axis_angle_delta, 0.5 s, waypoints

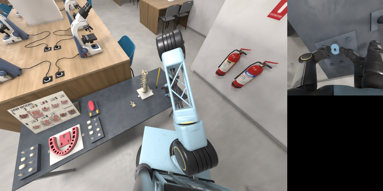R 666 44 66, -1 0 -100, 96 29 -1, 23, tips 0 -24 175, 30 110 169, 0 22 177, -30 110 169. Camera 9 214 998, 54 9 -84, 16 -99 0

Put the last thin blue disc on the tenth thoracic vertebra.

position: 0.0 0.0 2.3; rotation: -0.98 -0.18 -0.07 0.5; gripper: 0.9; thumb: 0.0 1.3 -0.5; index: 0.0 -0.1 0.1; middle: 0.0 -1.9 -0.7; ring: 0.0 -1.1 0.7
